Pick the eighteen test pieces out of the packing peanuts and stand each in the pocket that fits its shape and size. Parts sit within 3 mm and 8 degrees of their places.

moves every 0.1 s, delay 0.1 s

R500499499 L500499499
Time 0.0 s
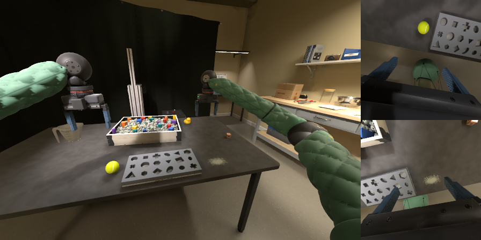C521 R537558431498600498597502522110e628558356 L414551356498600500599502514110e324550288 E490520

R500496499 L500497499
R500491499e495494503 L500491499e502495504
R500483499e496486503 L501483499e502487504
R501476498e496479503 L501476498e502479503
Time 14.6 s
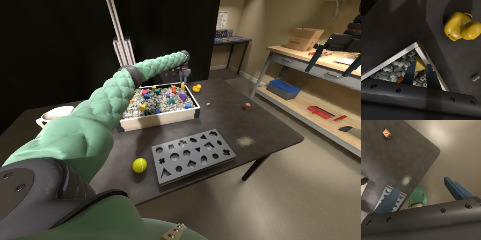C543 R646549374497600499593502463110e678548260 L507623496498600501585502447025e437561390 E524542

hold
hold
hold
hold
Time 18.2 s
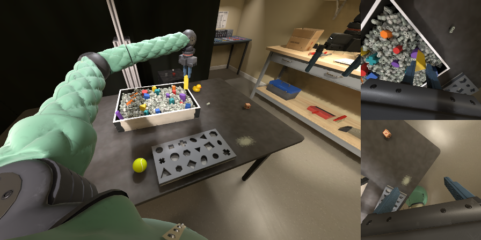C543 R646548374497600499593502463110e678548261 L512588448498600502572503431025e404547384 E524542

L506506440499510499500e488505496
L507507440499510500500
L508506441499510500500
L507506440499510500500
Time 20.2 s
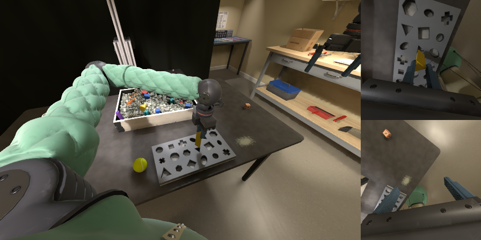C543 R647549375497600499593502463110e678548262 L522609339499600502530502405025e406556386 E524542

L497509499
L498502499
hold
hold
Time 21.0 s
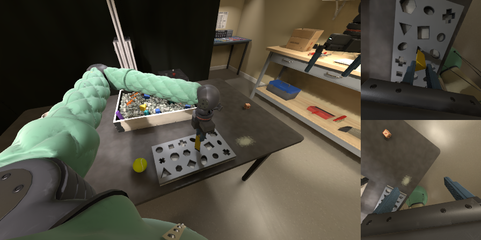C543 R647549375497600499593502463110e678548262 L522613338499600502530502405025e406559385 E524542

hold
hold
L499498500
hold
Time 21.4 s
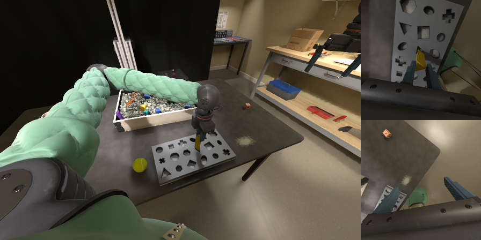C543 R647549375497600499593502463110e678548262 L522613338499600502530502405025e406559385 E524542

hold
L499499499
hold
hold
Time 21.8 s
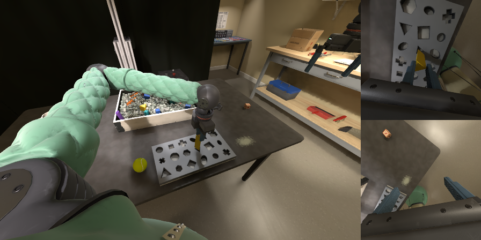C543 R647549375497600499593502463110e678548262 L522612338499600502530502405025e406558385 E524542

hold
hold
hold
hold
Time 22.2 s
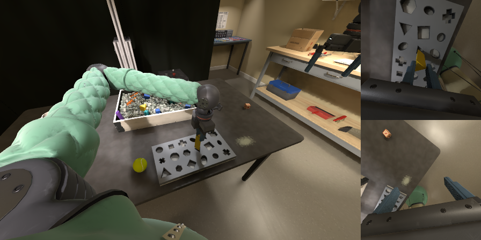C543 R647549375497600499593502463110e678548262 L522612338499600502530502405025e406558385 E524542

hold
hold
hold
hold
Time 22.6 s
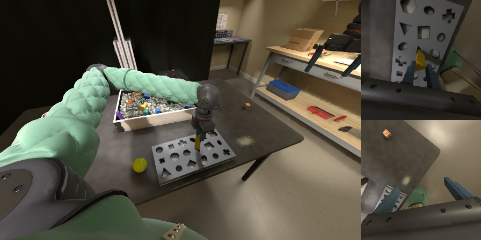C543 R647549375497600499593502463110e678548262 L522612338499600502530502405025e406559385 E524542

hold
hold
hold
L500501500
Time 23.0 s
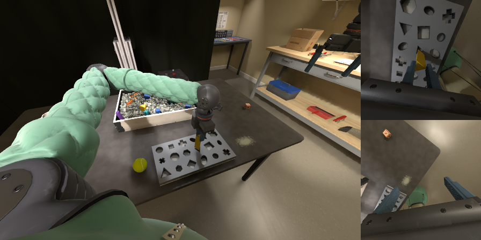C543 R647549375497600499593502463110e678548262 L522612338499600502530502405025e406558385 E524542

L502504501499501500500
L503505502
L502504502499501501500
L501502501
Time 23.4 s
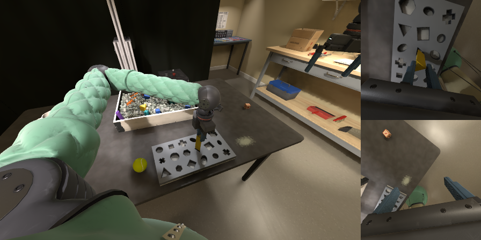C543 R647549375497600499593502463110e678548262 L523614339499600501530501404025e407560385 E524542

hold
hold
hold
hold
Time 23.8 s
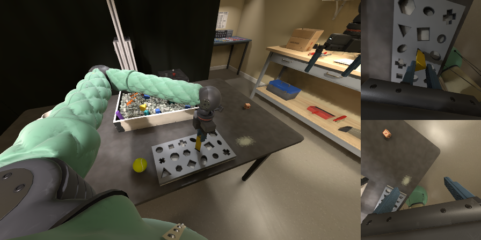C543 R647549375497600499593502463110e678548262 L523615339498600500529501404025e407560386 E524542

hold
hold
hold
hold
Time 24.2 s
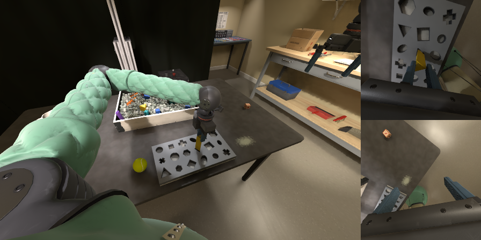C543 R647549375497600499593502463110e678548262 L523615340498600500529501404025e407560386 E524542

hold
hold
hold
hold
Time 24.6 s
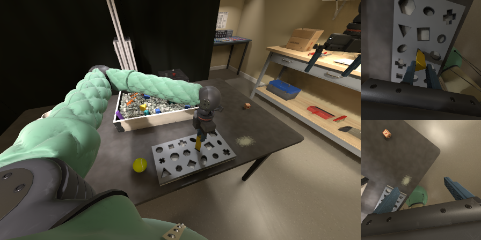C543 R647549375497600499593502463110e678548262 L523615340498600500529501404025e407560386 E524542

hold
hold
hold
hold
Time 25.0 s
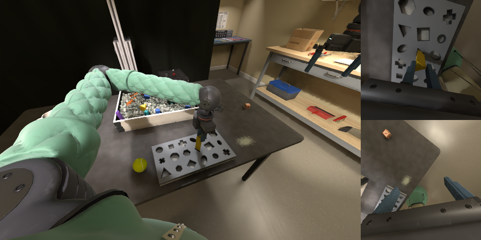C543 R647549375497600499593502463110e678548262 L523615340498600500529501404025e407560386 E524542

hold
hold
hold
hold
